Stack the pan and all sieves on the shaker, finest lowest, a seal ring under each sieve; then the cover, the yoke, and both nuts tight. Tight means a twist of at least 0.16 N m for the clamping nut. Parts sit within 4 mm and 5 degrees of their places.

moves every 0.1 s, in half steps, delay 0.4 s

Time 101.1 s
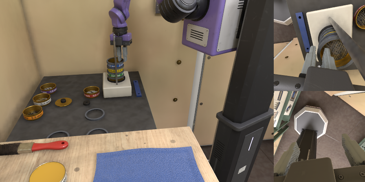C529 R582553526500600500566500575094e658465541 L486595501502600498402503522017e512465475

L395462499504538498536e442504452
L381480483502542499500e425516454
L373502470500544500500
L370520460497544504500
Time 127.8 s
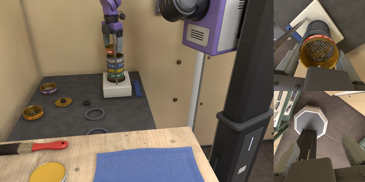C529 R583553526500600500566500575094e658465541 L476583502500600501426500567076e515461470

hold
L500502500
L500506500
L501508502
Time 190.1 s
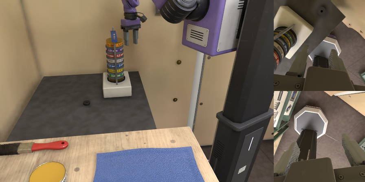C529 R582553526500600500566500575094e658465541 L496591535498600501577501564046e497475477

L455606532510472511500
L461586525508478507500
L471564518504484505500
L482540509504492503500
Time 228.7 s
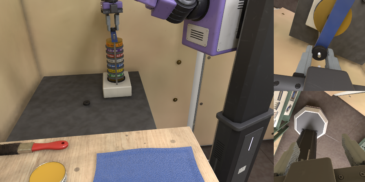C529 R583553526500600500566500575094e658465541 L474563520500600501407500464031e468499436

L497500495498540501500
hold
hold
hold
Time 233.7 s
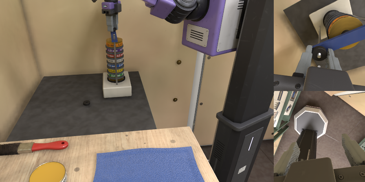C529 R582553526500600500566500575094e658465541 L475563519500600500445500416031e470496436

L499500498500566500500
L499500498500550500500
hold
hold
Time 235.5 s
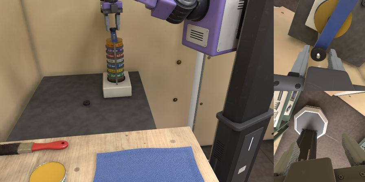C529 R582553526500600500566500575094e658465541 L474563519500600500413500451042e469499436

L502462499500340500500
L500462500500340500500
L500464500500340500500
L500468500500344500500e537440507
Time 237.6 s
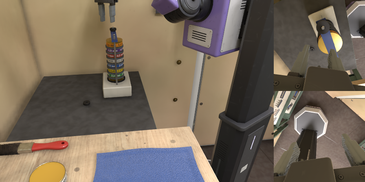C529 R573553524500600500556500583094e646465548 L467550503500600500593500463042e483478422

B500500539
B500500520
R503500501 L502500504
R504500503 L503500505
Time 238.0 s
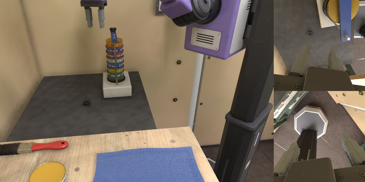C529 R561553517500600500540500592094e628465555 L460550477500600500598500481042e490478401

hold
hold
hold
hold
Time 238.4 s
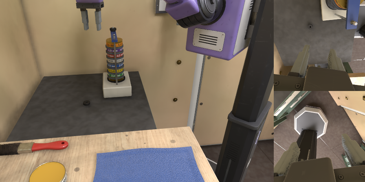C529 R558553516500600500537500593094e624465556 L459551472500600500599500484042e492478397

L496506497500492500500
L495516498500484500500
L489542496500468500500
L486568493500456500504
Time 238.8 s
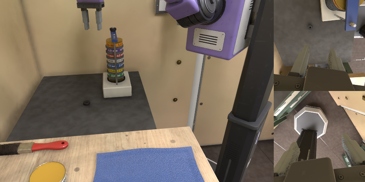C529 R559553516500600500537500593094e625465556 L460551473500600500599500484042e492478397

L480596490500442500500
L476614487500434500500e477518526
L473626486500426500500e472524533
L473634484500422500500
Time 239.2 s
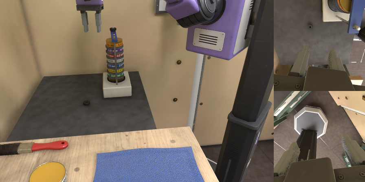C529 R559553516500600500537500593094e625465556 L458555472500600500600500498046e492478399

L471638485500420500500
L471640485501418502500
L471640485501418502500e467542557
L471640485501418502500
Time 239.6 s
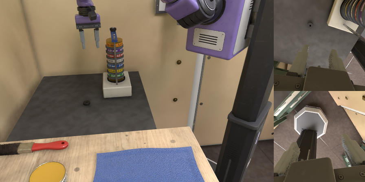C529 R559553516500600500537500593094e625465556 L454574470501600499594500535046e488481404

L473636484501420502500
L473632486501424502500
L476622487502430504500
L480610490502438504500e477566544
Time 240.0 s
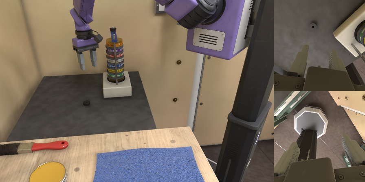C529 R559553516500600500537500593094e625465556 L450597468501600499569500572046e482487414

L483588492501454502500e482558533
L488566494503468501500
L494540496
hold
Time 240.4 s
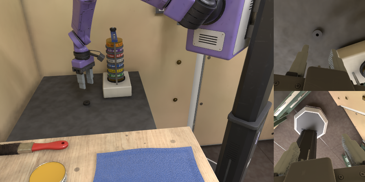C529 R559553516500600500537500593094e625465556 L446617466501600499536501593046e478497424

hold
L500502500
hold
hold
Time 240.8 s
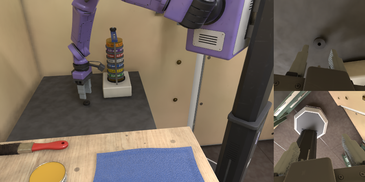C529 R559553516500600500537500593094e625465556 L444625465500600500523500597046e476503426

L500514500500498500500
L500530500
L501544502
L499550503
L499546503
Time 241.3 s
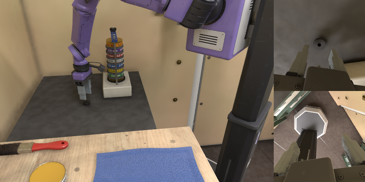C529 R559553516500600500537500593094e625465556 L444625465500600500523500597046e476503426

L498540501
L500528500
hold
hold
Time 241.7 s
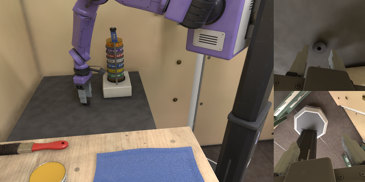C529 R559553516500600500537500593094e625465556 L444632465500600500522500598046e475509429

hold
hold
L500500500500500500474
hold
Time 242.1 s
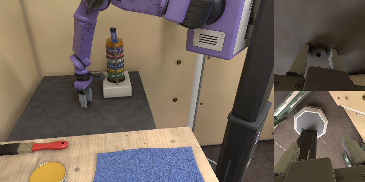C529 R559553516500600500537500593094e625465556 L444636465500600500522500598046e475512430

hold
hold
hold
hold
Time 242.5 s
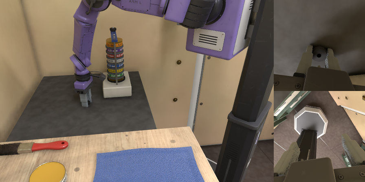C529 R559553516500600500537500593094e625465556 L444637465500600500522500598029e475512430

L500478500500496500500
L499456503499490498500
L499428507498480496500
L501410511497470493500e512440483
L504392518498460492500e515432480
L505380520499450489500
L511370523500446491500
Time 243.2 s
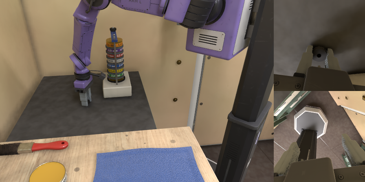C529 R559553516500600500537500593094e625465556 L444633465500600500519500598029e476508429

L514366524500442491500
L522364527501440493500
L529366528500440496500
L536368529499440498500e559410494
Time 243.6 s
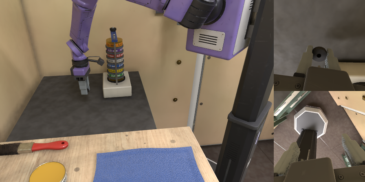C529 R559553516500600500537500593094e625465556 L444616468504600500497500600029e479496426

L541370531498440501500e567410497
L545372530498440501500
L550372531497442504500
L558376530497442504500
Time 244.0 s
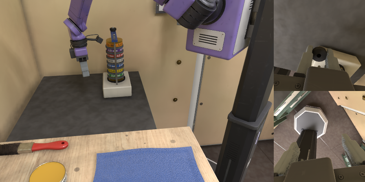C529 R559553516500600500537500593094e624465556 L448595472507600503466500594029e486481425

L566382531495442504500
L575392528495442504500
L582404528493444503500e603440516
L586422523495452503500
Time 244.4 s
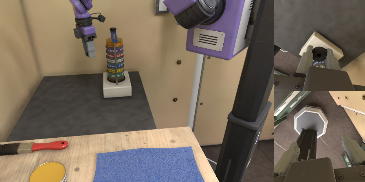C529 R559553516500600500537500593094e625465556 L455575477504600504438500578029e499467426

L585440520494458501500
L573460514496468500500
L558478510497476499500
L537490507
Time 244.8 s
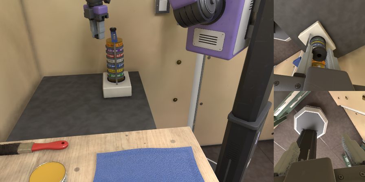C529 R559553516500600500537500593094e625465556 L466558481500600502417499555029e515457428

hold
L505498502500498500500
hold
L500500500
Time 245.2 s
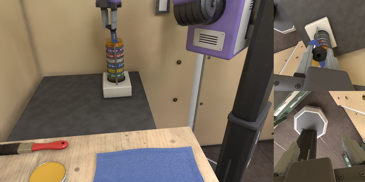C529 R559553516500600500537500593094e625465556 L477551484500600500408500540029e525453429

hold
L503502501
L501506502
L502510504
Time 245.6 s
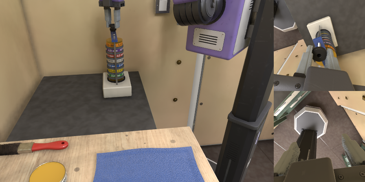C529 R559553516500600500537500593094e625465556 L479551484500600500408500538029e526453429

L500512504
L500512504
L502512504
L502512504
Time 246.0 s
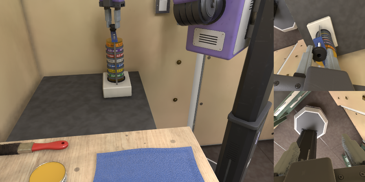C529 R559553516500600500537500593094e625465556 L479552484500600500408500538029e526453430

L502512504
L502512504
L500512504
L502512504
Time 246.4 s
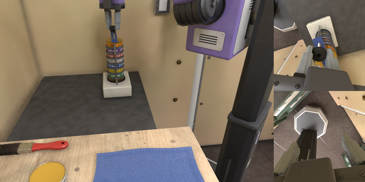C529 R559553516500600500537500593094e625465556 L479554485500600500408500539029e525453431

L501512502
L501512502
L500512500
L500510500
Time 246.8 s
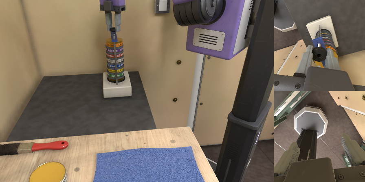C529 R559553516500600500537500593094e625465556 L479556486500600500408500539029e524454432

L500510500
L500512500
L500514500
L500514500
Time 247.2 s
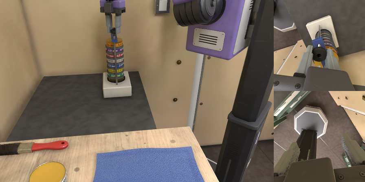C529 R559553516500600500537500593094e625465556 L479558486500600500408500538029e524454433

L500514500
L500512500
L500512500
L500510500
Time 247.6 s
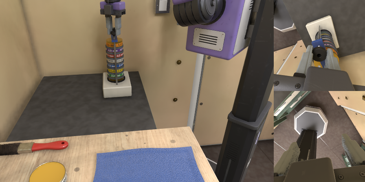C529 R559553516500600500537500593094e625465556 L479560486500600500408500539029e523455434

hold
L500504500
hold
hold
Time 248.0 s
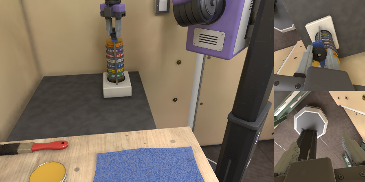C529 R559553516500600500537500593094e625465556 L479562486499600500408500539029e522455435

L500502500499550498500e471506476
L502504499499598498500
L502504499499642498500
L501504497499656498500e424526434
L499504498499662498500
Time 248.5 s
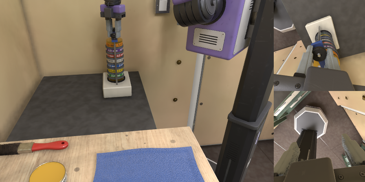C529 R559553516500600500537500593094e625465556 L479562486499600500409500542029e522455435

L499504498499662498500
L499504498499662498500e422550438
L499504498499662498500
L499504498499664498500
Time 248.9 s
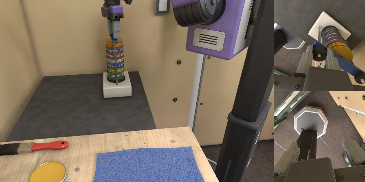C529 R559553516500600500537500593094e625465556 L479562486499600500466500594029e511458425

L500504500499664498500e432564450
L498504501499664498500
L498504501499664498500
L498504501500662500500e446566466
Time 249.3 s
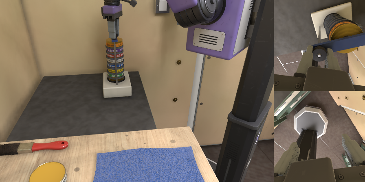C529 R559553516500600500537500593094e625465556 L479562486500600500551500586029e500466415

L498504501500662500500
L498504501500662500500
L498504501500664500500e463562478
L498504501500664500500
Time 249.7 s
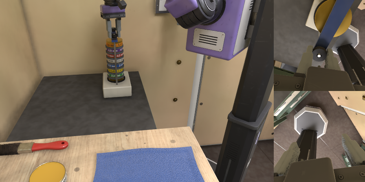C529 R559553516500600500537500593094e625465556 L479562486500600500599500515029e491475409

L498504501500664500500
L501504502499662498500e474554488
L501504502499662498500
L501504502499662498500
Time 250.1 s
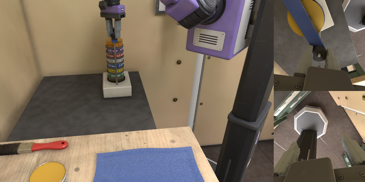C529 R559553516500600500537500593094e625465556 L479562486500600500574500433029e485485405

L501504502500664500500
L501504502500664500500e483544492
L500504500500664500500
L500504500500664500500
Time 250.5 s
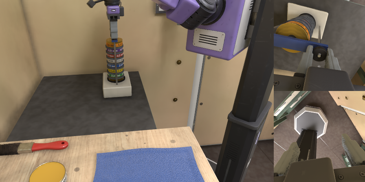C529 R559553516500600500537500593094e625465556 L479562486500600500496500400029e481492403

L500504500500664500500
L500504500500664500500e488538499
L500504500499656498500
L500504500499614498500
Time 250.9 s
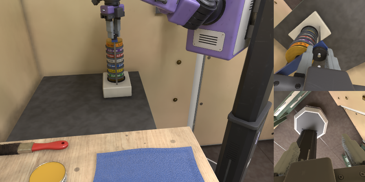C529 R559553516500600500537500593094e625465556 L479562486500600500420500440029e479499402

L500504500499566498513
hold
hold
L500500500500502500500
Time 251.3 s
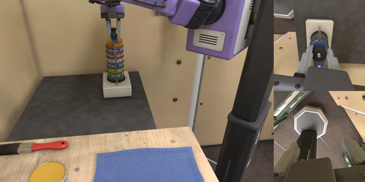C529 R559553516500600500537500593094e625465556 L479562486500600500402500519029e478504402

L502500499500492500500
L502498499500454500500
L500498500500408500500
L498496501500370500500e506478499
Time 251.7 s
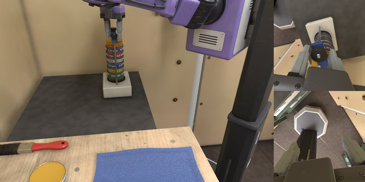C529 R559553516500600500537500593094e625465556 L479563486501600499405501531042e477504402

L498498501500352500500
L500500500500348500500
L500500500498346501500
L502500499498346501500e511466504
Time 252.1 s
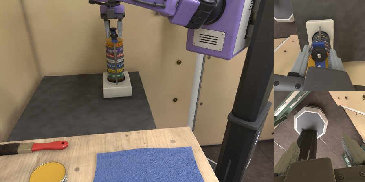C529 R559553516500600500537500593094e625465556 L479563486501600500400501494042e478502402

L500498500498346501500
L500500500500346500500
L500500500500346500500
L500500500500346500500e517460508
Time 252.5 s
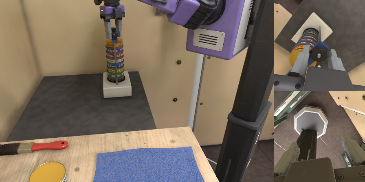C529 R559553516500600500537500593094e625465556 L479563486501600500438500422042e480497403

L500498500498346501500
L500498500498346501500
L500498500498346501500e525452515
L500500500498346501500
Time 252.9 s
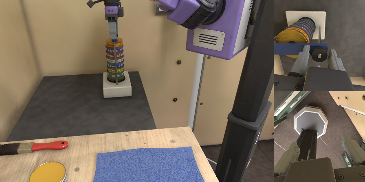C529 R559553516500600500537500593094e625465556 L479563486501600500517500402042e482491403

L500500500500346500500
L500500500500346500500e534446521
L500498500500346500500
L500498500498346501500e542446529
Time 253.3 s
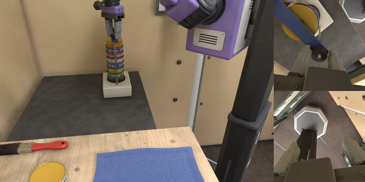C529 R559553516500600500537500593094e624465556 L479563486500600500585499448042e486483406

L500498500498346501500
L500500500500346500500
L500500500500346500500e557444541
L500498500500346500500
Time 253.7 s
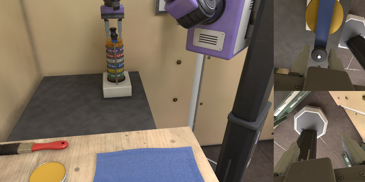C529 R559553516500600500537500593094e625465556 L479563486501600500596499529042e492474410

L499498498500346500500e562452551
L500498500498346501500
L500500500498348501500e564462556
L500500500498348501500
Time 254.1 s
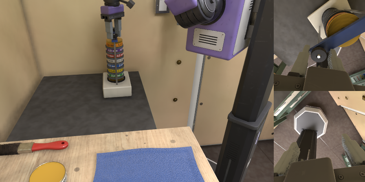C529 R559553516500600500537500593094e625465556 L479563486501600500542500591042e500465417

L500500500501348502500
L500500500501346502500e568478559
L500498500501346502500
L500500500500346500500
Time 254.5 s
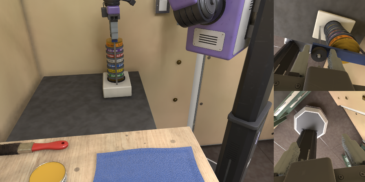C529 R559553516500600500537500593094e625465556 L479563486501600499460501592042e511459426

L500498500500354500500
L500500500500394500500
L500500500500440500500
L500500500e505500506
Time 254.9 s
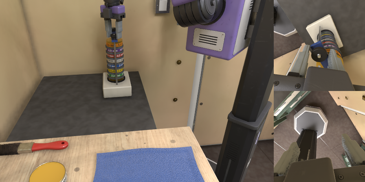C529 R559553516500600500537500593094e625465556 L479563486500600500405500531042e522456435

Le497500499
hold
hold
hold
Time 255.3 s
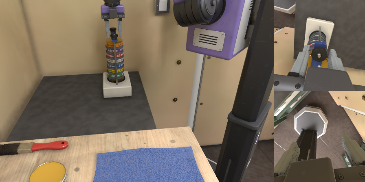C529 R559553516500600500537500593094e625465556 L479562486501600500401501485042e528456441

L500498500
L499498498500500500478
hold
L499498498
hold
